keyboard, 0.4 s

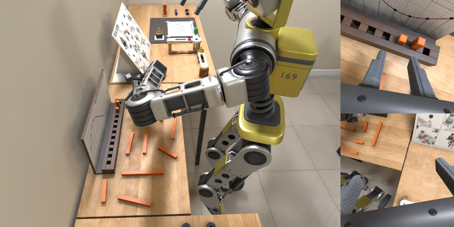R 85 392 1082, -51 82 -27, -47 -1 88, 110. L -179 684 785, -62 78 -2, -15 -10 98, 34. Base. Camera 769, 0 69 72, 100 0 0

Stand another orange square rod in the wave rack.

L> d24 r7 s3 i10 q9 l9
